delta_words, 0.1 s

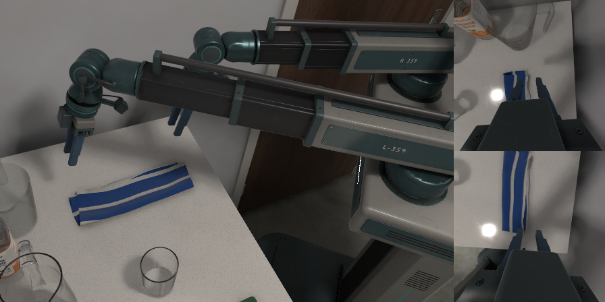R -17 778 756, -25 96 -12, -46 0 89, 28. L -245 779 633, -25 96 -12, -45 0 89, 28. Camera 1836, 11 74 66, 99 -15 0

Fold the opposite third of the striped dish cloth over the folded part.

done
